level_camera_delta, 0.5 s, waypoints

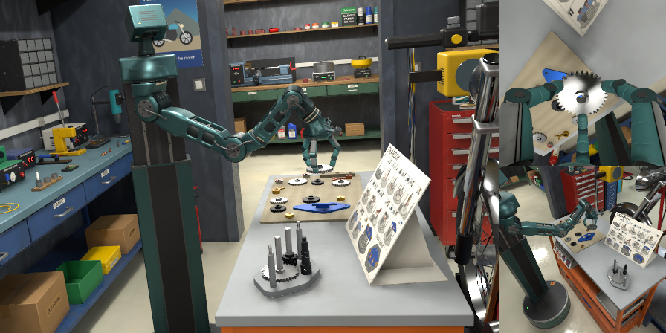R 193 439 1723, 1 100 0, -99 1 -13, 70, tips 0 -43 152, 36 21 152, -39 23 152. Base. Camera 633, -2 24 97, 100 9 0

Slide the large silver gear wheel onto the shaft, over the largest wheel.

R501500500500500500485t500523494i472484489m531482488 B552498447
